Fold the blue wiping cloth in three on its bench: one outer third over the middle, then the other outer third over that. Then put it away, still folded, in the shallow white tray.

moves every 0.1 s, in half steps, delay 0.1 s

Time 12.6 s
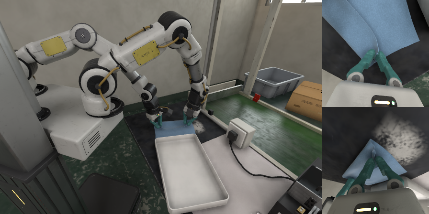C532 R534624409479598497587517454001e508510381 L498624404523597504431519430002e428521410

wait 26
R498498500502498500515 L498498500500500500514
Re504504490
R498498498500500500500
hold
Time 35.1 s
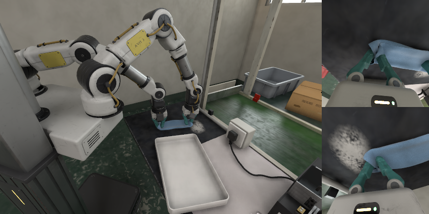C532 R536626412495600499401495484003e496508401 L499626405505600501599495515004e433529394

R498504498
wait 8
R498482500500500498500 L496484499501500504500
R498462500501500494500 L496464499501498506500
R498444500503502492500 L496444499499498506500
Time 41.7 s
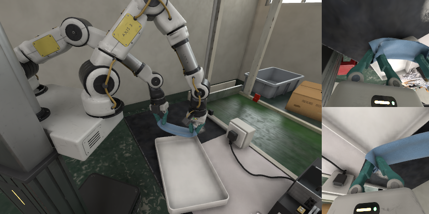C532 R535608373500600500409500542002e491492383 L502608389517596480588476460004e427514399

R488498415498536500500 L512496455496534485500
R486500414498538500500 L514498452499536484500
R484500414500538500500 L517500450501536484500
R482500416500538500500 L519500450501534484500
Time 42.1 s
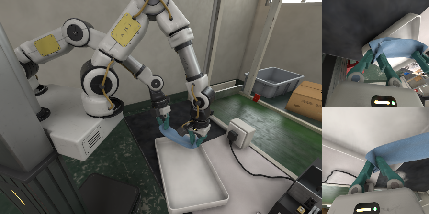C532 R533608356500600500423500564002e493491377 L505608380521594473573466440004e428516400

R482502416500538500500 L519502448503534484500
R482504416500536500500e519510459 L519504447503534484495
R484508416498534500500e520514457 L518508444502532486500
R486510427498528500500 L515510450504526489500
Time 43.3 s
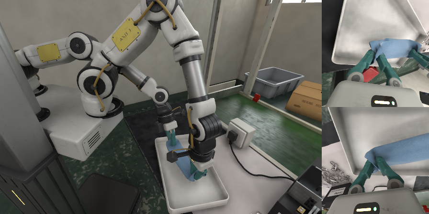C532 R528612327500600500457500590002e500495363 L512611360525591468537460416002e432525393

R500498502 L499498504
hold
L499500504
hold
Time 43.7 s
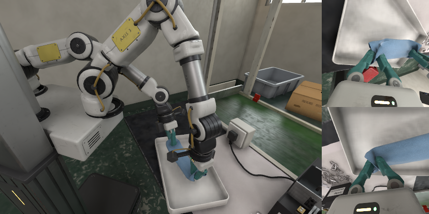C532 R528612327500600500457500590002e500495363 L512611361525591468537460416002e432526393

hold
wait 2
R498514500 L498512502
R498530500500502500500 L498526500
R500542502 L498538500
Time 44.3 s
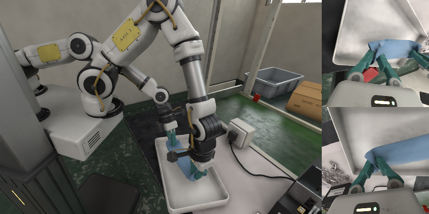C532 R528613327500600500457500590002e500496362 L512612361525591468537460416002e432526393

R500542502 L498540500
R498536502 L498534502
R496526501 L498526502500498500500
R496514499 L498514502
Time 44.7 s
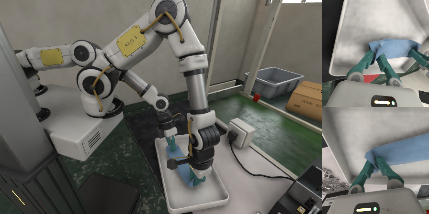C532 R528621327500600500457500590002e505502360 L512620361524591467537460416002e433532393

R498504500 L496504499
hold
hold
hold
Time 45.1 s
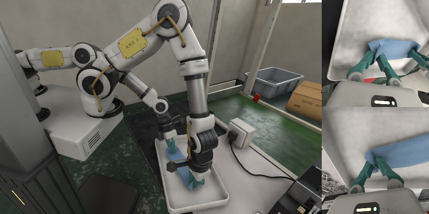C532 R528623327500600500457500590002e506503359 L512622361525591468538460417002e433534393

hold
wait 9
R498498500498500500514 L498498502500500500514
hold
hold
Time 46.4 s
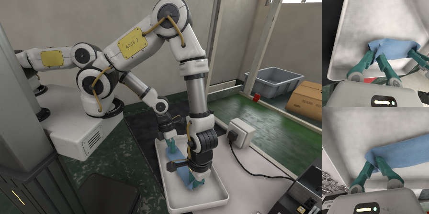C532 R528623327500600500457500590003e506503359 L512622361525591468538460417005e433534393

L498498500
hold
R506496487 L492498513
R514492468 L482494533
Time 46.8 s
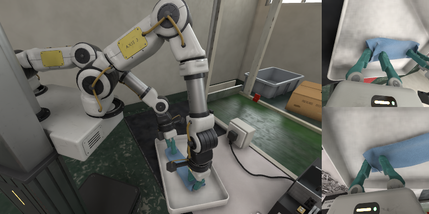C532 R528623327500600500457500590016e506503359 L512622361524591468538460417016e433534393

R514466466 L482466535
R510430479 L487430526
R505412497 L484414532
R504414513 L475420552
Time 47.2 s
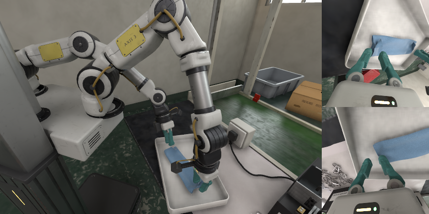C532 R531614321500600499457501590016e504501359 L509613367525591468538460417016e431525397

R504424525 L467434573
R505430529 L463442583
R505434531 L461446587
R505436529 L461448583
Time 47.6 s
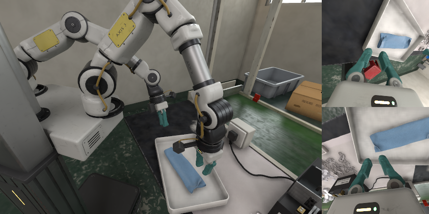C532 R532599326500600499457501590016e496492366 L503600381525591468538460417016e425512406

R504444525 L465456573e464468545
R503454521 L471464560
R502472513 L481476539
R501488506
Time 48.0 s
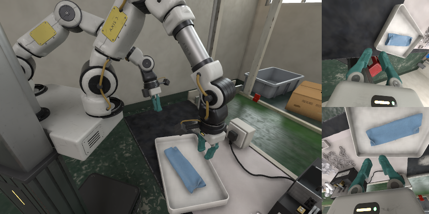C532 R533589330500600499457501590016e488486370 L496592395525591468538460417016e417504415

hold
hold
hold
hold
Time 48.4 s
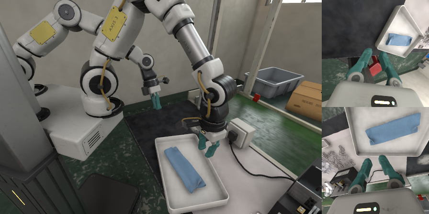C532 R533588331500600499457500590016e487486371 L496591396525591468538460417016e416503415

hold
R496498499
hold
hold
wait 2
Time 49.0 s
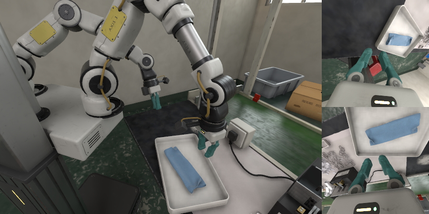C532 R533588331500600499457501590016e487485371 L496591396524591468538460417016e416503415

hold
hold
hold
hold
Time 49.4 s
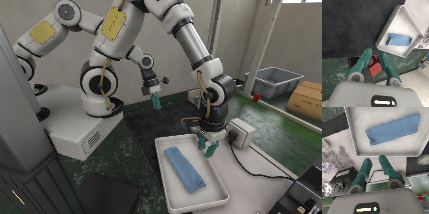C532 R533588331500600499457500590016e487485371 L496591396524591468538460417016e416503415

hold
hold
hold
hold
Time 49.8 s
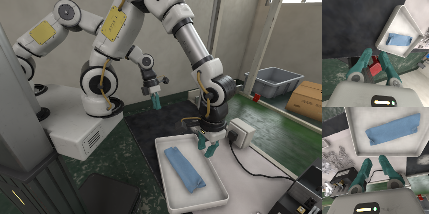C532 R533588331500600499457500590016e487485371 L496591396524591468538460417016e416503415

done
